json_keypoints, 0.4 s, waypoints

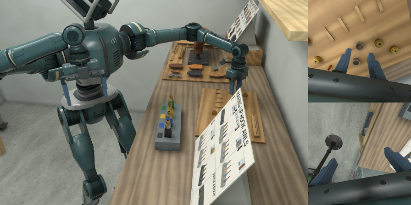R 428 -217 1115, 14 0 -99, 26 97 4, 110. L 433 552 900, 0 0 -100, 2 100 0, 38. Base. Camera 1251 -540 1565, -71 51 -48, 59 80 -2
{"right": {"points": [410.6, -217.1, 1233.8, 410.9, -280.1, 1112.7, 444.3, -154.5, 1117.3]}, "left": {"points": [432.6, 552.6, 1020.4, 433.2, 581.6, 900.4, 432.1, 523.1, 900.5]}, "base": [0.0, 0.0, 0.000]}

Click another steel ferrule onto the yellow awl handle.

{"right": {"points": [410.6, -217.1, 1233.7, 410.9, -280.0, 1112.6, 444.4, -154.5, 1117.2]}, "left": {"points": [432.2, 552.8, 966.4, 432.6, 581.8, 846.3, 431.5, 523.3, 846.4]}, "base": [-0.1, -0.3, 0.000]}
